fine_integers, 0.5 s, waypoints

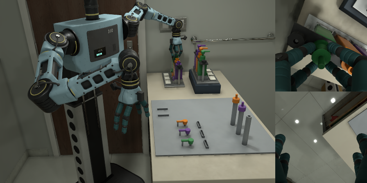R 471 -231 247, 0 0 -100, 0 100 0, 112, tips 19 -66 131, 19 66 131, -19 66 131, -19 -66 131. L 69 735 172, 0 0 -100, 91 -42 0, 18, tips 19 17 130, 19 -17 130, -19 -13 130, -19 15 130. Base. Camera 984 -803 720, -58 69 -43, 78 63 -4
47055,-23052,24718,-3,-31397,19,11170,1857,-6586,13115,1857,6571,13121,-1857,6571,13121,-1857,-6571,13121,6862,73548,17195,26420,16915,-9,1773,1929,1726,13025,1857,-1667,13025,-1857,-1325,12987,-1857,1487,13027,0,0,0

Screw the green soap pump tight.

47048,-23048,24724,0,-31397,-3,11170,1857,-6583,13117,1857,6567,13123,-1857,6567,13123,-1857,-6567,13123,6827,73542,17180,14492,27835,117,1798,1926,1729,13022,1857,-1624,13023,-1857,-1342,12992,-1857,1479,13032,0,-1,2
